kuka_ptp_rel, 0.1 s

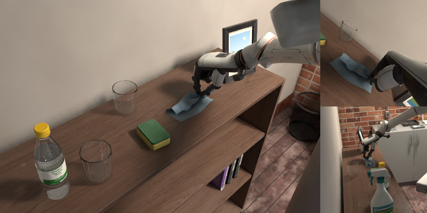R joints -10 4 115 48 43 -95, 591 234 972, 12 17 -98, 60 77 21, 0, tips 21 58 175, 23 77 177, 9 64 89, -15 61 79, -31 59 72. Torso joints 423. Camera -340 378 1631, 79 0 -62, 3 -100 3

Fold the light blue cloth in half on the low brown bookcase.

PTP_REL {A1 0.05, A2 0.00, A3 0.00, A4 -0.01, A5 0.05, A6 -0.06}
